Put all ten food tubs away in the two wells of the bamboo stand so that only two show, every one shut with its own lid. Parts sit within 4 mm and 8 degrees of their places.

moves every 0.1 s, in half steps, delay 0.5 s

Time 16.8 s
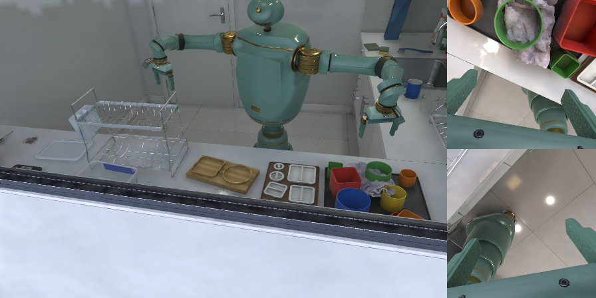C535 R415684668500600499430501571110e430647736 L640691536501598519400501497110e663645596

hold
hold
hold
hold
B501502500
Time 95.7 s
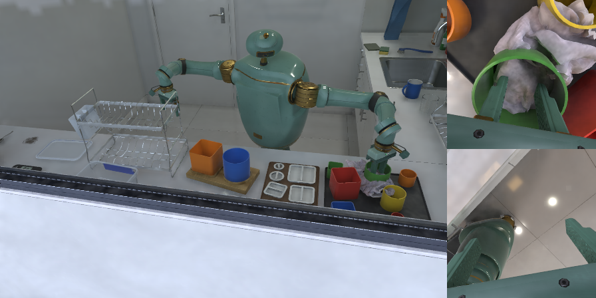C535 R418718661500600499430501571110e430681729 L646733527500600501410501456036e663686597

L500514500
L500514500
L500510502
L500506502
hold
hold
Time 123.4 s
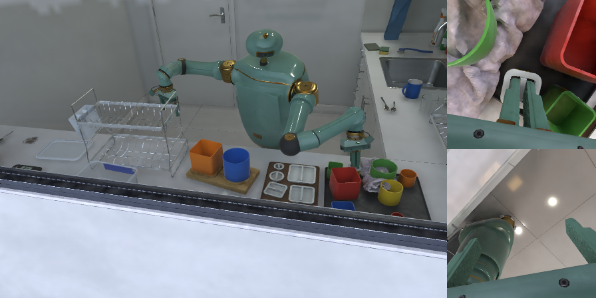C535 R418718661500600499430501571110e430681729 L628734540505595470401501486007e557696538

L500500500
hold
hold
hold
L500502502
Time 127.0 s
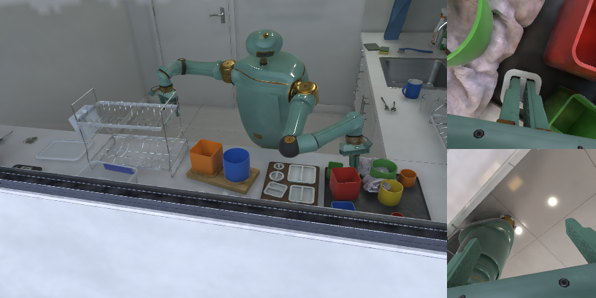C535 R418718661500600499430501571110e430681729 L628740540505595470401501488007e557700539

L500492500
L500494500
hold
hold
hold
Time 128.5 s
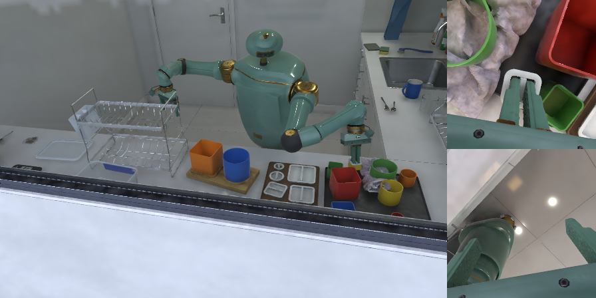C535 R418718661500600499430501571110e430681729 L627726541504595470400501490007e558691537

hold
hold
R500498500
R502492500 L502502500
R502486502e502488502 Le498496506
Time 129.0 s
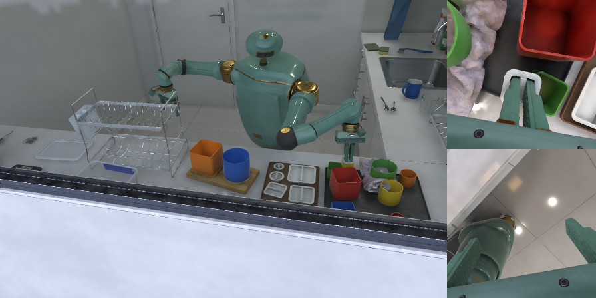C535 R418718660500600499430501571110e430681729 L620725542498595470400500506007e554689538

R502482502e504480502 L500500500e494494512
R502476502e504476502 Le492494518
R500472500e504472500 Le492492520
R500468500e504466500 Le492488522
R502464500e504464502 Le492488524
R500460500e506462500 Le492486526
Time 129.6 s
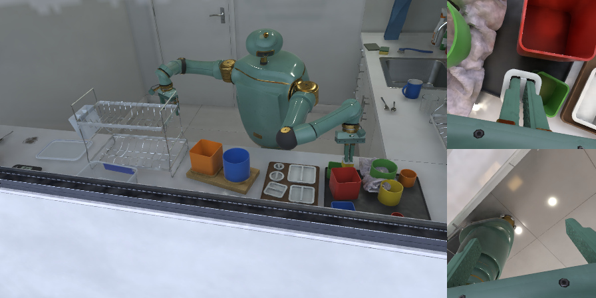C535 R418716661500600499430501571110e430679729 L620726542498595470400500506007e554689538

R500460502e506458500 Le492486528
R500460502e506458502 Le492484528
R500458500e506458500 Le494484526
R500458500e504458500 Le494484526
R502458500e504458500 Le496484526
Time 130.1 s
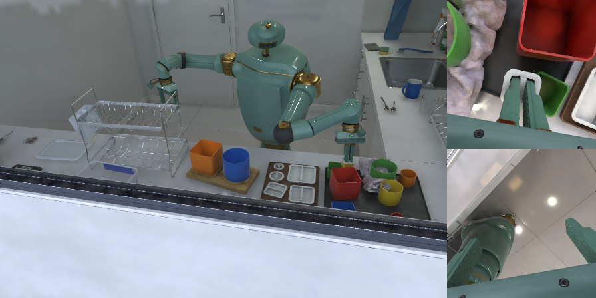C535 R418706661500600499430501571110e431669729 L620726542498595470400500506007e551685545

R502460500e504460500 Le496484526
R500464500e504460500 Le498484526
R500470500e504464502 Le498484522
R500474500e504470502 Le498486518
R500478500e502476500 L500496500e500490514
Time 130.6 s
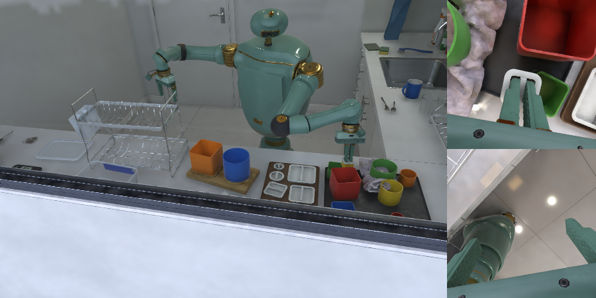C535 R418695661500600499430501571110e432657729 L620726542498595470400500506007e549681553

R500484500e502482500 L500496500e500492510
R500488500e502488500 Le502494506
Re500494500
hold
hold
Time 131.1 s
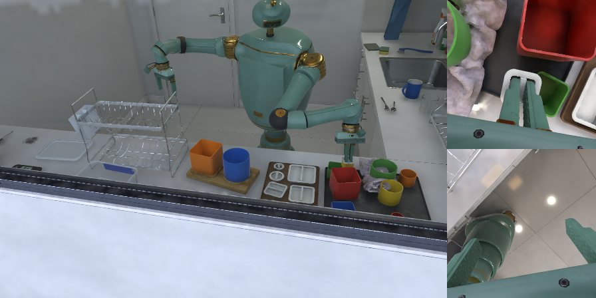C535 R418687661500600499430501571110e433649729 L620726542498595470400500506007e549677557

hold
hold
L490500504500508500500
L478500506500516500500
L468498510500520500500
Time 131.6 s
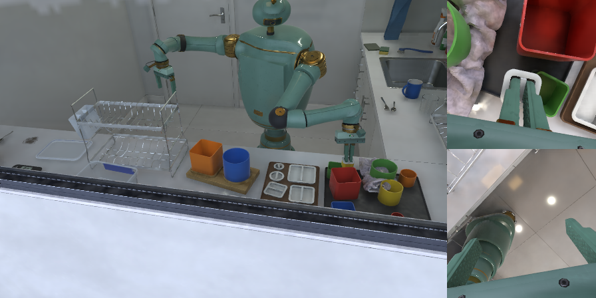C535 R418686660500600499430501571110e433646729 L620725542499595470400500506007e549677559

L462498512500524500500
L466498510500524500500
L474498506500520500500
L482498504500514500500
L490498504500508502500
L494500504500504502500
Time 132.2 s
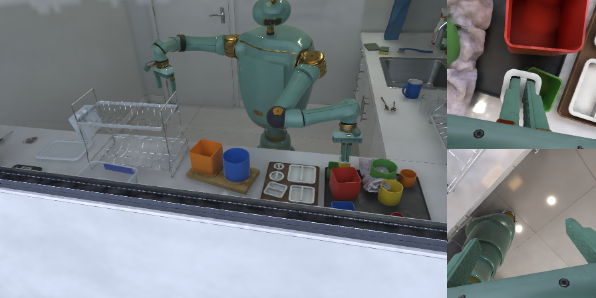C535 R418685661500600499430501571110e433646729 L616725543496595470401500515007e546676561

L498500502
hold
hold
hold
L500508500
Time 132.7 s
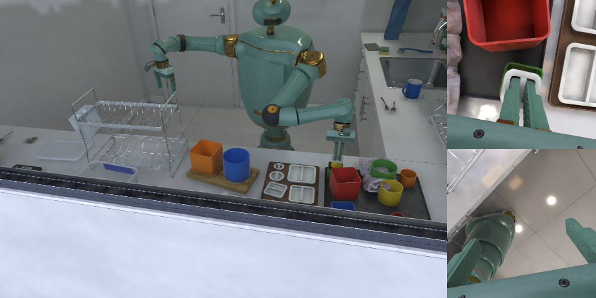C535 R418685661500600499430501571110e433646729 L609725545491595471405500532007e542676564

L500518498
L500530498
L500538500498498498500
L500542502
L500538502500500500500
L500528500
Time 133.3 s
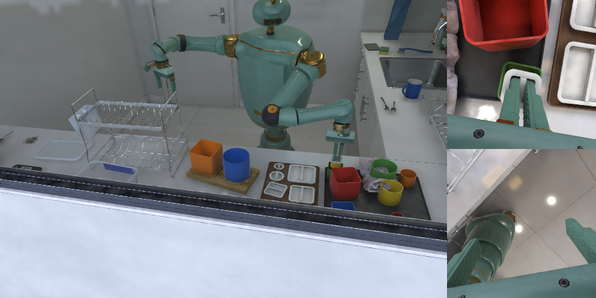C535 R418685661500600499430501571110e433646729 L608727545491595472405500532007e542676565

L502514500
L502508502
L500506500
L500504500
hold
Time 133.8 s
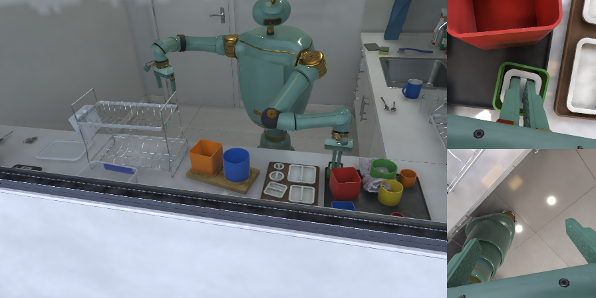C535 R418685661500600499430501571110e433646729 L608737544491595471405501531007e541683569

L502502500
hold
hold
L500502500500500500515
L500502500500500500503
hold
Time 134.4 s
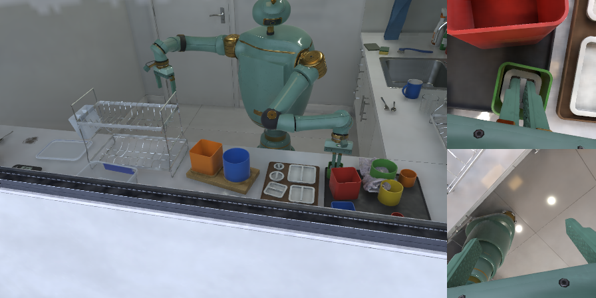C535 R418685661500600499430501571110e433646729 L608739544491595471405501531007e542684570

hold
hold
hold
hold
L502496502
L502494502
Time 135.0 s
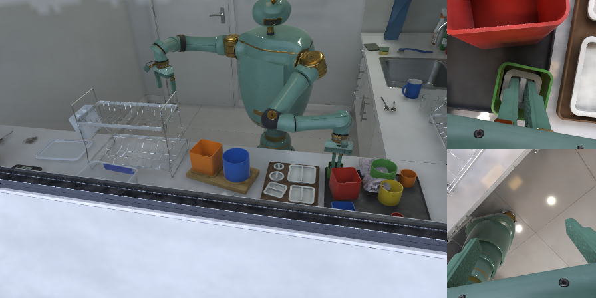C535 R418685661500600499430501571110e433646729 L608739544491595471405501531009e542684570

L500490500
L500486500
L500488500
L500490500
hold
L502496500
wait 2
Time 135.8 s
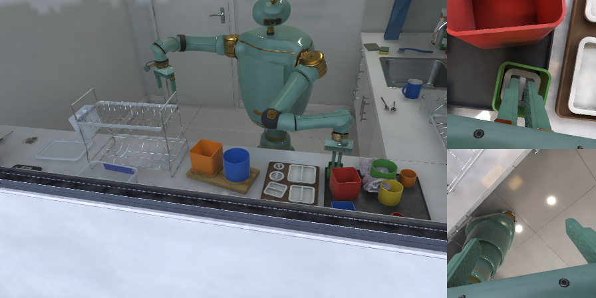C535 R418685661500600499430501571110e433646729 L608737545491595471405501531009e542683569

hold
L498480502500500500508
L498458502
L500434498
L496422492
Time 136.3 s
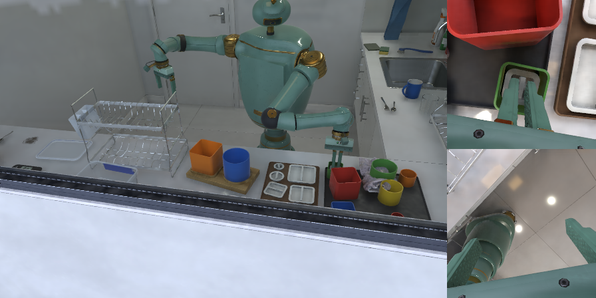C535 R418685661500600499430501571110e433646729 L608736544491595471405501531009e542682569

L480438474
L460466456502498500500
L446488442502496500500
L440498434502494500500
L438498434
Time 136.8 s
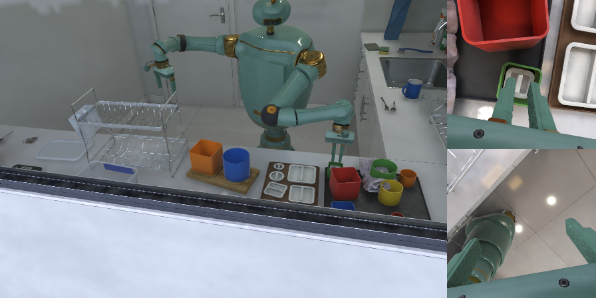C535 R418685661500600499430501571110e433646729 L608725544491595471405501531017e541677566

L438496434500496500500
L438496432502496500500
L436498432502496498500
L436498432500496500500
L440500434500496500500
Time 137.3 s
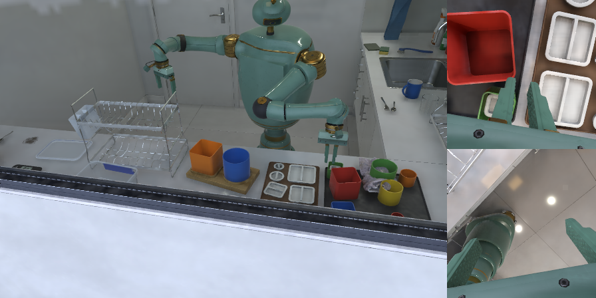C535 R418685661500600499430501571110e433646729 L595718530492596473404500528017e533671571

L452514430
L460528426
L468536422
L472540418
L472540420
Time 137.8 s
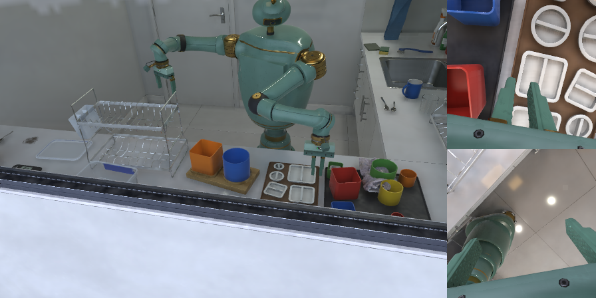C535 R418685661500600499430501571110e433646729 L576718509494597475403501524017e529668576

L474540422
L474538424
L474534430498502502500
L478528442
L484520454
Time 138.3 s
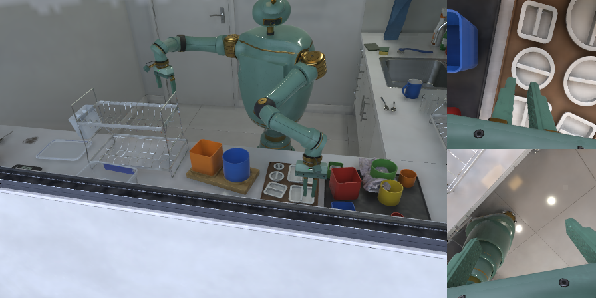C535 R418685661500600499430501571110e433646729 L568726490495597475403501524017e535671570

L490514468
L494510478
hold
hold
hold
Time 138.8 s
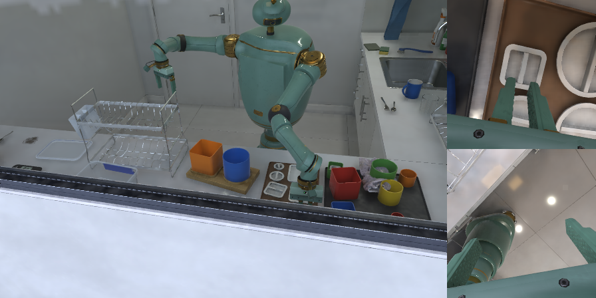C535 R418685660500600499430501571110e433646729 L560736470495597475403501525017e550674556

L502500500500500500500
hold
hold
L500498500
hold
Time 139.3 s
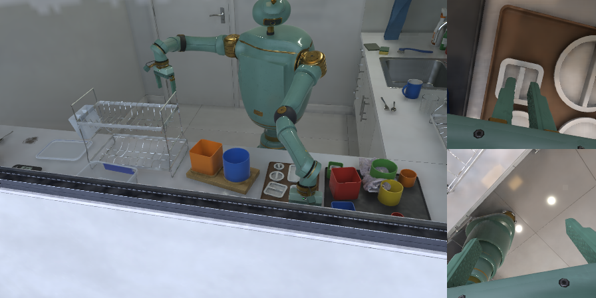C535 R418685661500600499430501571110e433646729 L559737467494596474403501525017e553674554

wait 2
L502506500
L504514500
L504522498
L502526498
L502520500
L500512500
